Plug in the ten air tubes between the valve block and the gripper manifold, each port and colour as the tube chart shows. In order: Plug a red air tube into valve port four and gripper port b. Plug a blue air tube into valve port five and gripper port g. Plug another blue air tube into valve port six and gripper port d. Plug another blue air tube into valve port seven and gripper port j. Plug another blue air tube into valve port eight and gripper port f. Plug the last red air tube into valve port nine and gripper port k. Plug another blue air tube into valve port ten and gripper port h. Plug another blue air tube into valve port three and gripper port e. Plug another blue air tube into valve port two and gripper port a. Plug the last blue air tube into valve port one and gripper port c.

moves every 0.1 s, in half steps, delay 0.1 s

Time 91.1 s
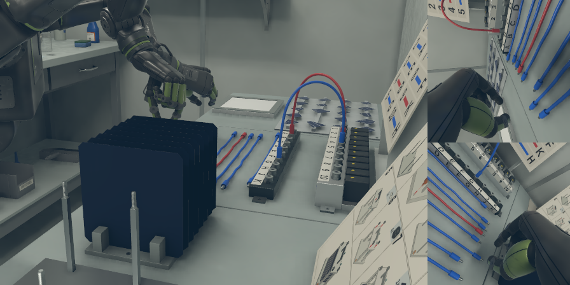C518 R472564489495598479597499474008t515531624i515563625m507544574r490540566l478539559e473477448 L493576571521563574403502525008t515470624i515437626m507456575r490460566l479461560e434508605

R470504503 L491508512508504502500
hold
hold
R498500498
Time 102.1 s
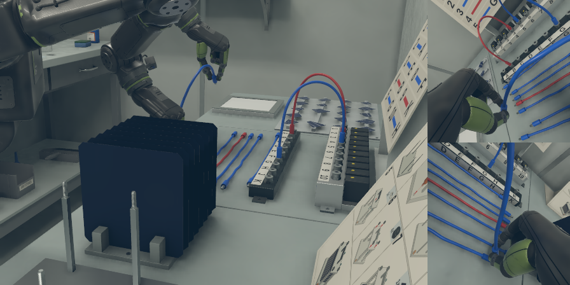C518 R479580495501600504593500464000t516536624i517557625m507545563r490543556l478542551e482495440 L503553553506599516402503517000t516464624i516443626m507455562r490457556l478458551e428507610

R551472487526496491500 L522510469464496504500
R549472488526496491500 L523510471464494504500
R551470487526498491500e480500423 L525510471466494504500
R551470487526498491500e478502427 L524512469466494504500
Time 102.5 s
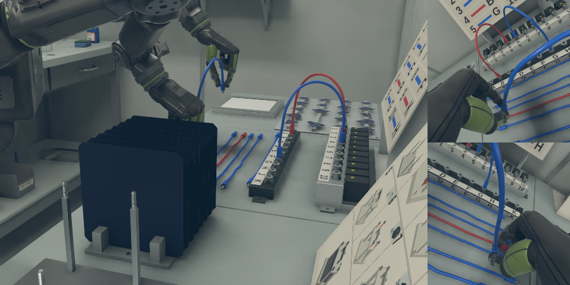C518 R492574493508596525594501467000t516536623i517557625m507545563r489543556l478542551e478495422 L509556545502599486401503512000t516464624i516443626m507455562r490457556l478458551e430513610

R551472487525498489500 L522512469464494504500
R549474488525498489500 L523512471464496504500
R551474487526498491500 L523512471466496504500
R551472487526496491500 L523512471466494504500e511530489
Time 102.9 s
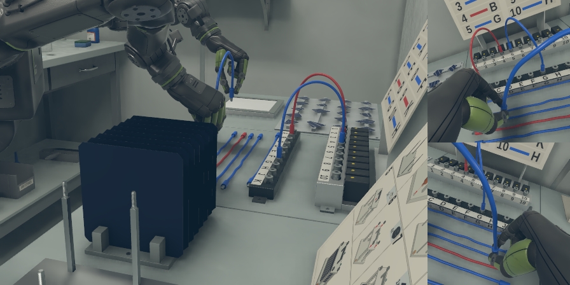C518 R503568492513590541595500469000t516536623i517557625m507545563r489543556l478542551e473499407 L514559538499593464400502508000t516464624i516443626m507455562r490457556l478458551e432521609

R548472490526496491500e473518449 L523512471466494504500e509530490
R546474490524498491500 L521514473466494504500e511534487
R538478492520498493500 L517508479474496501500
R526486495514498495500 L509508486482498501500t502490496
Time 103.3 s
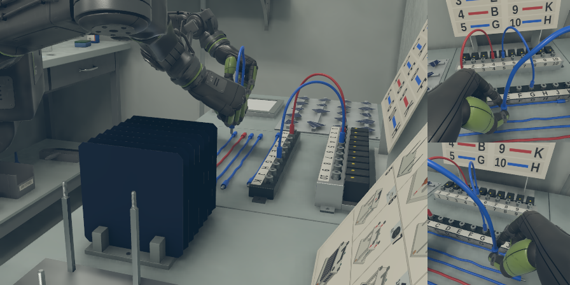C518 R514563490517581557596500471000t516536623i517557625m507545563r489543556l478542551e468503398 L519561531498582442400500504000t516464624i516443626m507455562r490457556l478458551e434527606

R512490497508500496500 L504500492490498500500i501511496
Rt503516495 L500500498t502490497
hold
hold
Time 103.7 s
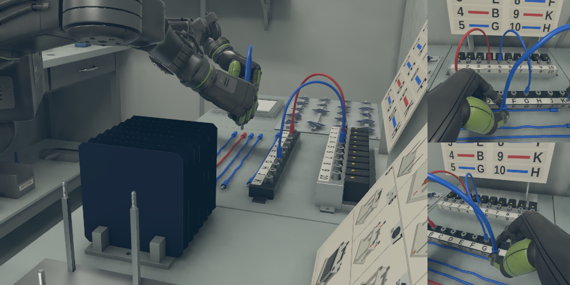C518 R517561489518577561596500471000t516536624i517557625m507545563r489543556l478542551e468504396 L520562529499578437400500503000t516464624i516443626m507455562r490457556l478458551e434529606

R498498500
hold
hold
R498498504 L496496502
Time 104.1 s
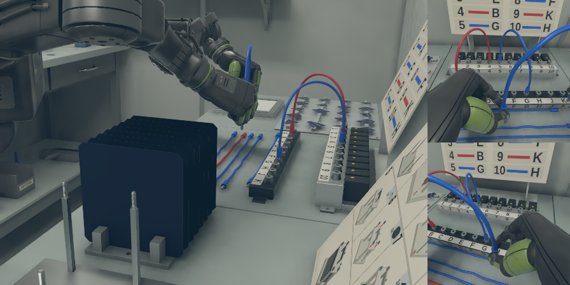C518 R517561489519577561596499471000t517536624i517557625m507545563r489543556l478542551e468504396 L520562529499578437400500503000t516464624i516443626m507455562r490457556l478458551e434529606

hold
hold
L498498500
hold
R500498500 L500498500500498500500
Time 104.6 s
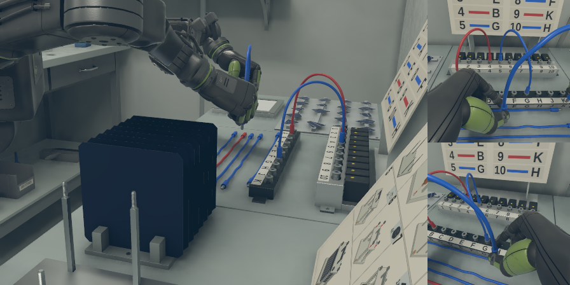C518 R517561490519577561596499471000t517536624i517557625m507545563r489543556l478542551e468504397 L520562529499578437400500502000t516464624i516443626m507455562r490457556l478458551e434528606

R510496496 L502500502500494500500
R526494491 L508502502500486500500
R547492486500502500500 L516504501502476500500
R563492481498504500500e504492508 L522504501502468498500t500489496
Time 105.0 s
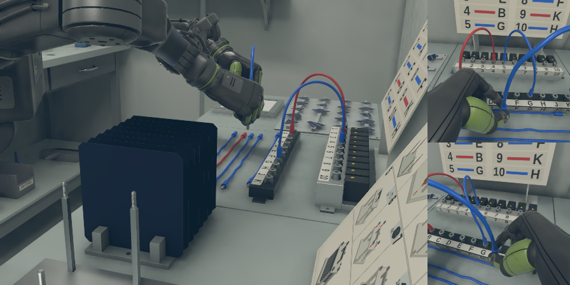C518 R525561487519577560596500470000t517536624i517557625m507545563r489543556l478542551e468504396 L523563530507578438401500489000t516464624i516443626m507455562r490457556l478458551e435528605

R571492478e507488514 L524504501502464498500
R573492480500504500500 L524504501502464498500
R571494484500504500500 L524504501502462498500
R570496495 L526504501502462498500t501490497
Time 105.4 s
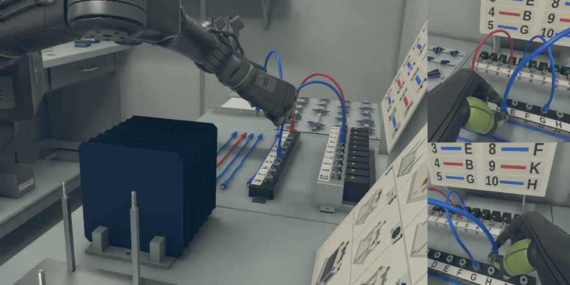C518 R541560484520578559595500468000t517536624i517557625m507545563r489543556l478542551e469502399 L530564530524579444407502462000t516464624i516443626m507455562r490457556l478458551e438528602

R569500511498504498500e528496545 L526506501502462498500
R565506525e535496558 L524510499504462498500
R564510535498504500500e535502564 L524512497504462498500t501488496i502512496
R564510539e536510570 L522514497502462498500t501486495i503515495
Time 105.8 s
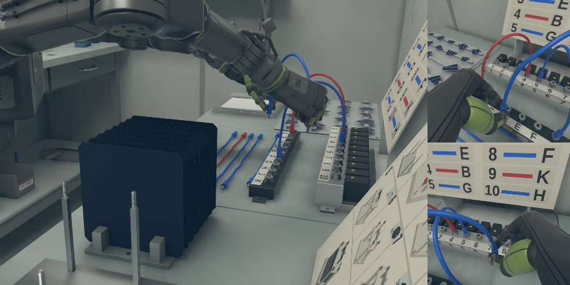C518 R556562489521579558594500466000t517536624i517557625m507545563r489543556l478542551e476502410 L537567530540580455422504438000t516464624i516443626m507455562r490457556l478458551e444531594

R562510541500504500500e534514574 L522516495502464498500t501488496i502512496
R560510541500504498500e530516575 L522516495502464498500t500490497i501511497
R550514536 L522516495502464500500i501511496
R539518526 L520520495502470500500t501488496i502513495
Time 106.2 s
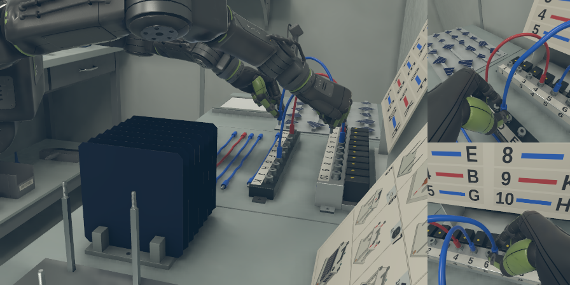C518 R568565496522579558594500465000t517536624i517557625m507545563r489543556l478542551e482505425 L542571529550580467439505421000t515464624i516443626m507455562r490457556l478458551e449533582

R525520517500502500500 L516524495502480498500t501489497i502511496
R513522511 L510528498502488498500t501490497
R502516508 L506522500
R500510504 L504512500
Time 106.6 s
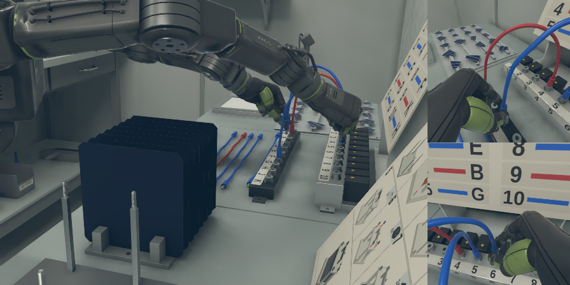C518 R572569499522579557593500464000t517536624i517557625m507545563r489543556l478542551e484509431 L545576529554580473447507415000t515464624i516443626m507455562r490457556l478458551e452537575

R498502502500502498500 L500504500
L496500500500500500500
L496498500
hold
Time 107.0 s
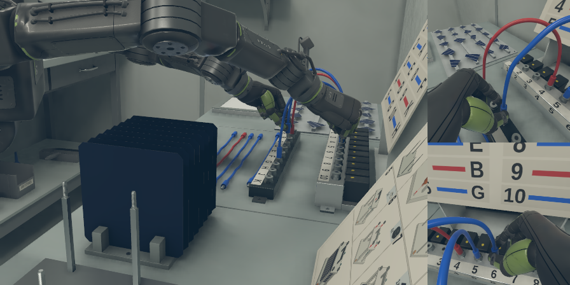C518 R572570499523579557593499464000t517536624i517557625m507545563r489543556l478542551e484510431 L545577528554580473447507415000t515464624i516443626m507455562r490457556l478458551e452537575

hold
hold
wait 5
Rt503516494i501486495
hold
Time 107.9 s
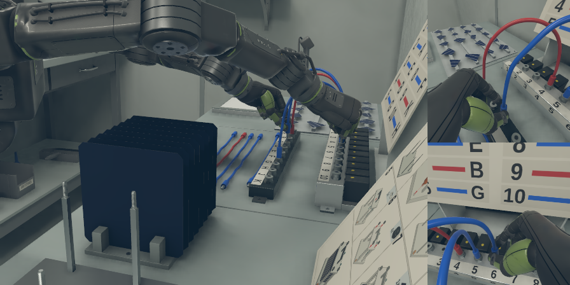C518 R572570499523579557593499464000t517536624i517557625m507545563r489543556l478542551e484510431 L545577528554580473447507415000t515464624i516443626m507455562r490457556l478458551e452537575

hold
hold
hold
hold
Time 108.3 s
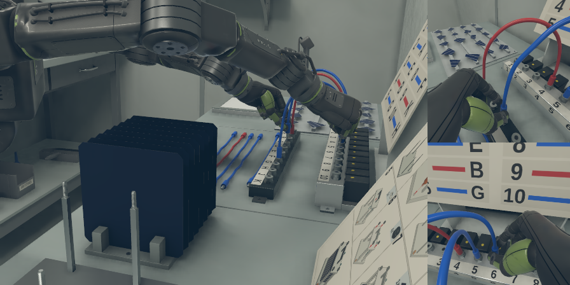C518 R572570499523579557593499464000t518537624i516557625m507545563r489543556l478542551e484510431 L545577528554580473447507415000t515464624i516443626m507455562r490457556l478458551e452537575

hold
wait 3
Rt501515495i503484494
hold
hold
